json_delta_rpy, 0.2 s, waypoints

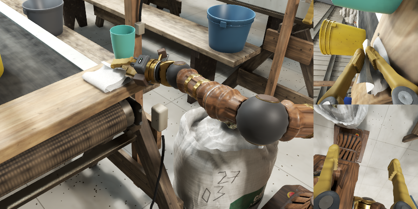R 375 -145 957, 0 0 -100, 0 -100 0, 100. L 653 508 887, 95 29 -15, 2 -50 -87, 2. Camera -31 983 1344, 59 -55 -59, -68 -74 1

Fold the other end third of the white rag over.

{"right": {"position": {"x": -0.1, "y": 0.0, "z": 0.0}}, "left": {"position": {"x": 0.0, "y": 0.5, "z": 0.7}, "grip": 0.36}}
